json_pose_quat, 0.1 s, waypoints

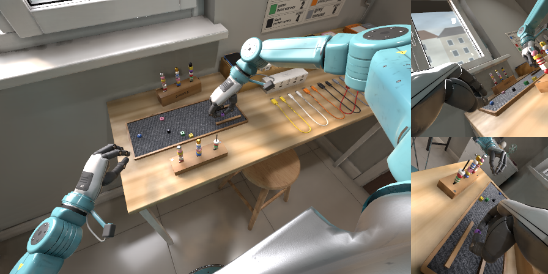R 546 -311 24, 1 -1 -100, 10 100 -1, 2, tips 18 33 107, 18 57 108, 6 44 64. L 519 21 55, 50 -64 -59, -54 30 -79, 2, tips 15 -38 124, 21 -55 125, 4 -56 125. Base. Camera 166 -36 523, 52 -29 -80, -49 -87 0
{"right": {"position": [0.546, -0.311, 0.024], "rotation": [0.004, 0.049, 0.999, -0.003], "gripper": 0.002, "thumb": [0.018, 0.033, 0.107], "index": [0.018, 0.057, 0.108], "middle": [0.006, 0.044, 0.064]}, "left": {"position": [0.519, 0.021, 0.055], "rotation": [0.093, -0.389, 0.801, -0.445], "gripper": 0.002, "thumb": [0.015, -0.038, 0.124], "index": [0.021, -0.055, 0.125], "middle": [0.004, -0.056, 0.125]}, "base": [0.000, 0.000, 0.000]}

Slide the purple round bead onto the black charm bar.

{"right": {"position": [0.547, -0.311, 0.025], "gripper": 0.001, "thumb": [0.018, 0.037, 0.105], "index": [0.019, 0.054, 0.107], "middle": [0.006, 0.045, 0.064]}, "left": {"position": [0.520, 0.021, 0.055], "index": [0.021, -0.056, 0.125]}, "base": [0.000, 0.001, 0.000]}
